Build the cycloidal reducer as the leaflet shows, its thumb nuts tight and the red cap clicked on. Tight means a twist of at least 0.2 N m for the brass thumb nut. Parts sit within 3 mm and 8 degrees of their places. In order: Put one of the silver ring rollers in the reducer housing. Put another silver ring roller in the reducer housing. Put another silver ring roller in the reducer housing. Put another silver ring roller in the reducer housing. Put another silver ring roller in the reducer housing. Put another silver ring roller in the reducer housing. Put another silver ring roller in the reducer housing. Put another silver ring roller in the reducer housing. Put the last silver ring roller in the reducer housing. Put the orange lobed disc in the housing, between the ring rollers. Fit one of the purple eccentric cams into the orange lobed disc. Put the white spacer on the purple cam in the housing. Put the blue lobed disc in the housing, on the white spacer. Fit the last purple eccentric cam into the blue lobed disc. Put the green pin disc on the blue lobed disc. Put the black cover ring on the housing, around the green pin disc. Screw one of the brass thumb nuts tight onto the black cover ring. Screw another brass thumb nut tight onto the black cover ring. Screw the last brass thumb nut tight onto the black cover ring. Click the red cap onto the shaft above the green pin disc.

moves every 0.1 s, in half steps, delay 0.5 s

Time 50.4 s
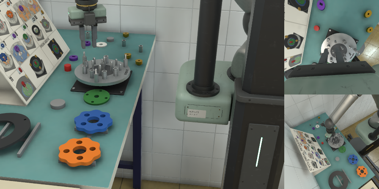C530 R460633553499600501594501534024e532522540

R575520594500484500500
R572522594500484500500e544514551
R572524594500482500500e543518552
R563530582500484500500e532522547
R547538560501490498500e518524539
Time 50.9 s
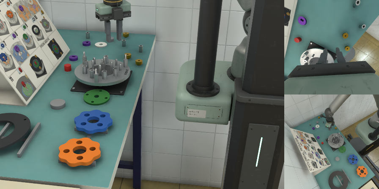C530 R480638579500600500588500548028e543521551

R528540536501494498500
R511528516
R503512502
R500504500
R500502500
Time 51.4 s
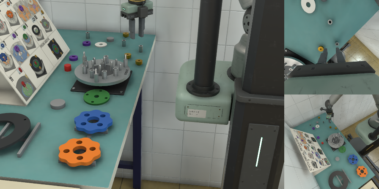C530 R498645603500600500580500561028e554525565

hold
hold
hold
R500502500
R500508500
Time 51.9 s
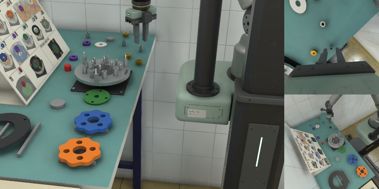C530 R501650606500600500578500562028e554528569

R500516500
R498522499
R500526500
R500526500
R500518500
R500510500499500502472
hold
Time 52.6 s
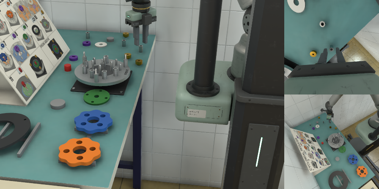C530 R500653606500600500578500562028e553529570

hold
hold
hold
hold
hold
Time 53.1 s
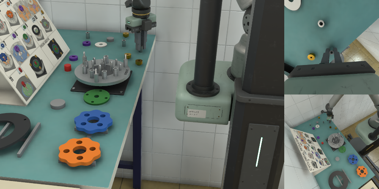C530 R500658606500600500578501562014e552532572

hold
R500500500
R500490500
R498478499
R498458493501496498500
R496442482501490498500
R488442449500474500500
R478452416500456500500
R471462393500444500500
R467466380498438499500
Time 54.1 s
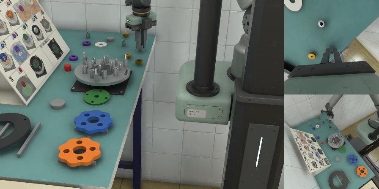C530 R500655606500600500578501562014e553531571

R469466379498438499500
R467466378500436500500
R469468379500436500500
R469470382498438499500
R473484400498448499500
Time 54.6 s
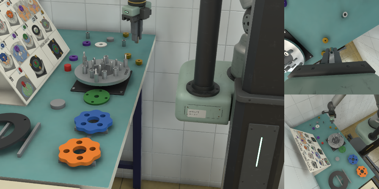C530 R496642589500600501555500583014e555521560

R479502422497460500500e484504495
R486526455499476502500e479514512
R496542482
R500538497500498500500
R500522500
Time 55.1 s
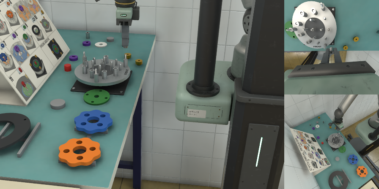C530 R487633555500600501498499600014e554513548

R499508502
R500502500
hold
hold
hold
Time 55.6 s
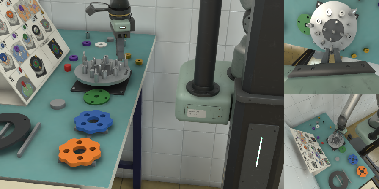C530 R485639544500600500478500598014e549517549

R499502502
R499506502
R499508502498502499500
R500510500
R502510501
R500510500
R500510500
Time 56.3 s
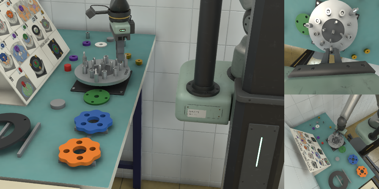C530 R484641544500600500478500598014e548517550

R500512500
R500512500
R500512500
R500510500
R500510500
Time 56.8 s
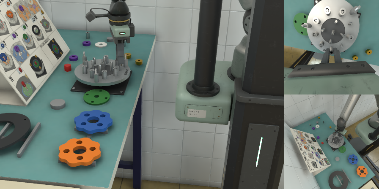C530 R485643544501600500479501598014e546519551

R500510500
R500506500
R500502500
hold
hold
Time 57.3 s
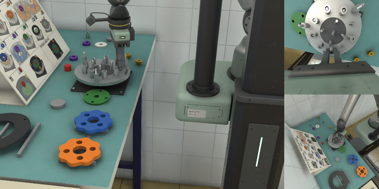C530 R485646544501600500479501598014e544520552

R500500500500500500510
hold
hold
hold
R500498500
R500490500
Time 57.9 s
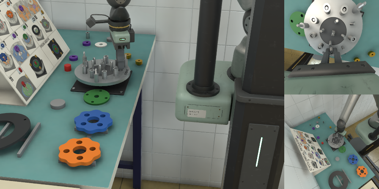C530 R485648544500600500479500598015e543521552

R500474500
R500450500
R500438507
R500442520
R499464544
R500490580500502500500
R499510607500504500503
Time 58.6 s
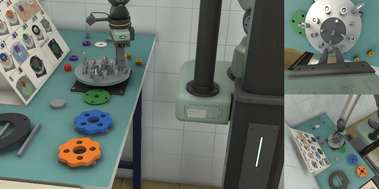C530 R485645544500600500479500598024e545519551

R499518617500504500500
R500520620500504500503
R500520623
R500520623502502501500
R499520622502504501500
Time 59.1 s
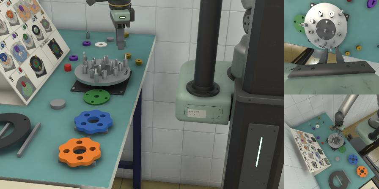C530 R484633554500600500479500598024e553516552

R500522620
R500524620500504500500
R499530607e497562550
R498540579502502501500e494556541
R500540547e492540527
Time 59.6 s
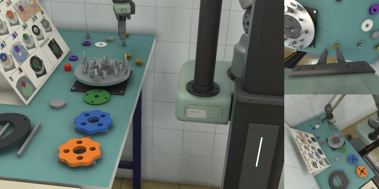C530 R484638588500600499482501598028e554526567

R500526520e493520512
R499514504e496508505
hold
hold
hold
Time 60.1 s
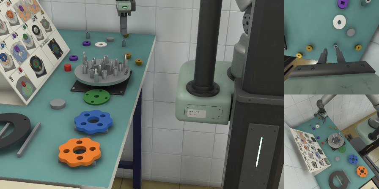C530 R484646617500600499485501599028e553542581

R498502499
R500508500
R501516498501500498500
R501522498
R498526499
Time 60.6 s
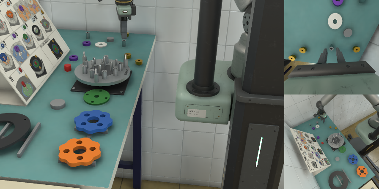C530 R484650620500600500485500599028e552545583

R500526500
R500518500
R500510500500500500472
hold
hold
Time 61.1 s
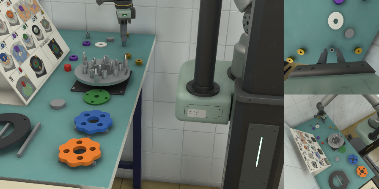C530 R484654619500600500485500599028e551547583

hold
hold
hold
hold
hold
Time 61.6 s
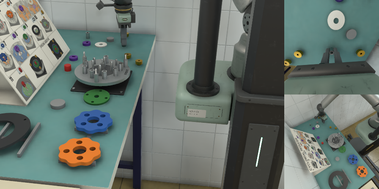C530 R484658619500600500485500599014e550549584

R500498500
R500492500
R500482500
R501462496
R500446487
R497446460
R497458428
R495466401500502500500
R494474388
R493476382
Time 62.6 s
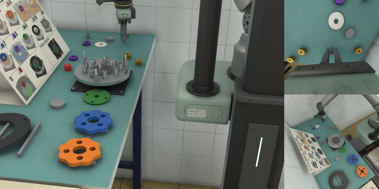C530 R484652619500600500486500599014e551546583

R495476381e499456452
R495476381
R493478382
R492480384
R495488394
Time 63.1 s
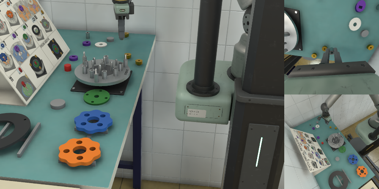C530 R483642595500600501486499599014e552532572

R497506420
R497524450
R497524478497502500500
R500516493
R502508501500500500500
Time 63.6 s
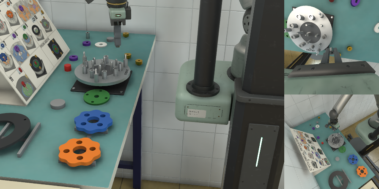C530 R481636563500600501486499599014e551520557

hold
hold
hold
R499502502
R499506502
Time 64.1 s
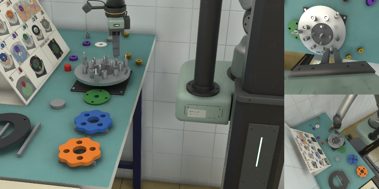C530 R481640553500600500487500599014e547519553

R499508502
R500508500
R500510500
R500512500
R498512499
R500512500
R500510500
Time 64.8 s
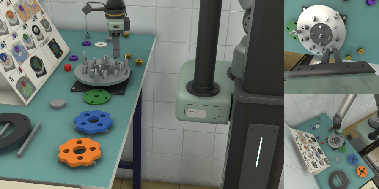C530 R481641554500600500487500599014e546520554

R500510500
R500512500
R500512500
R500510500
R500506500
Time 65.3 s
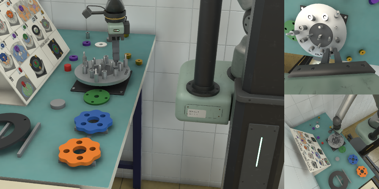C530 R481644553500600500487500599014e544522555

hold
hold
R500500500500500500510
hold
hold
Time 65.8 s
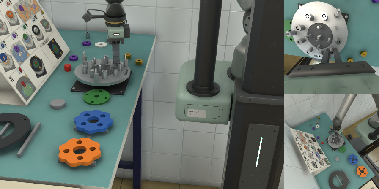C530 R481647553500600500487500599014e543523555

R500492500
R500484500
R499464502
R498448506500502500500
R490452527502508501500
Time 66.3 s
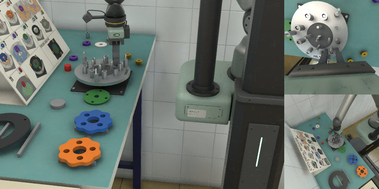C530 R481648553500600500487500599024e543523555

R479470554502514504500
R467490583504520505500
R459504602505526506503
R454510611504528508500
R455512614504528511500
